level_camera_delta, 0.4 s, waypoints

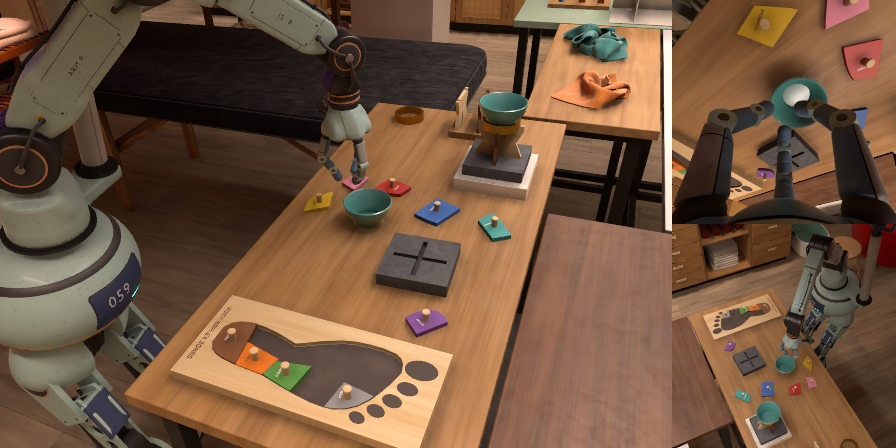R -14 603 1021, 1 100 -1, 100 -1 3, 28, tips 0 -22 147, 19 11 147, -19 11 146. Base. Camera 1570, -4 58 81, 100 7 0

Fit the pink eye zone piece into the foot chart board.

R507513622501493501501i500500500m500500500
